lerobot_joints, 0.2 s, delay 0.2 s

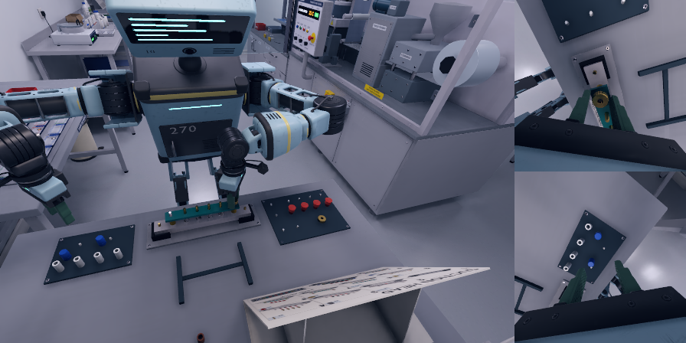R joints 135 77 -100 119 -82 95 -92, 410 -382 151, 0 0 -100, -71 -70 0, 52. L joints 124 25 -97 113 -85 84 -34, 420 65 96, 0 0 -100, 86 -51 -1, 36. Torso joints 409. Base. Camera 947 -57 657, -73 27 -63, 30 95 6
{"right_j1.pos": 134.8, "right_j2.pos": 76.5, "right_j3.pos": -100.1, "right_j4.pos": 119.4, "right_j5.pos": -82.4, "right_j6.pos": 94.6, "right_j7.pos": -91.6, "right_grip.pos": 47, "left_j1.pos": 123.5, "left_j2.pos": 25.4, "left_j3.pos": -97.4, "left_j4.pos": 112.9, "left_j5.pos": -85.5, "left_j6.pos": 83.8, "left_j7.pos": -33.9, "left_grip.pos": 32, "t1.pos": 409.3, "forward.pos": 0.0, "left.pos": 0.0, "turn_left.pos": 0.0}

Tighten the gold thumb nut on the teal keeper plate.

{"right_j1.pos": 134.8, "right_j2.pos": 76.5, "right_j3.pos": -100.0, "right_j4.pos": 119.4, "right_j5.pos": -82.4, "right_j6.pos": 94.7, "right_j7.pos": -91.6, "right_grip.pos": 47, "left_j1.pos": 124.7, "left_j2.pos": 25.5, "left_j3.pos": -98.6, "left_j4.pos": 113.0, "left_j5.pos": -84.7, "left_j6.pos": 82.4, "left_j7.pos": 15.1, "left_grip.pos": 32, "t1.pos": 408.9, "forward.pos": 0.0, "left.pos": 0.0, "turn_left.pos": 0.0}
